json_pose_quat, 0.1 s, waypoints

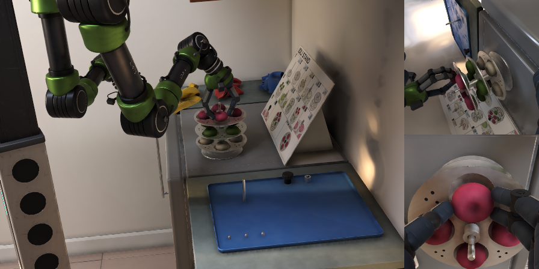R 518 76 1010, 0 -1 -100, -95 30 -1, 37, tips 0 -27 145, 12 28 146, -12 26 146. L 345 299 985, 18 -92 -35, 30 39 -87, 126, tips 0 75 145, 12 -74 147, -12 -74 147. Base. Camera -230 -1378 1704, 38 82 -42, 89 -45 -7
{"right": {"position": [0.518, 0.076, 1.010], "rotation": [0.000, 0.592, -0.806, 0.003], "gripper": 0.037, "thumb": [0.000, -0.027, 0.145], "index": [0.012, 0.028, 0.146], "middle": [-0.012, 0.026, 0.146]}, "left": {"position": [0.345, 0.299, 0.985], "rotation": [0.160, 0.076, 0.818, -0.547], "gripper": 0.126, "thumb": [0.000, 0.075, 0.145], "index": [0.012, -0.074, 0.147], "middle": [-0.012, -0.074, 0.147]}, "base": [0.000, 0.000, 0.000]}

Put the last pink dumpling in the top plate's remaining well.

{"right": {"position": [0.519, 0.076, 1.003], "rotation": [-0.001, 0.590, -0.807, 0.002], "gripper": 0.023, "thumb": [0.000, -0.023, 0.145], "index": [0.012, 0.024, 0.146], "middle": [-0.012, 0.025, 0.146]}, "left": {"rotation": [0.163, 0.074, 0.818, -0.547]}}
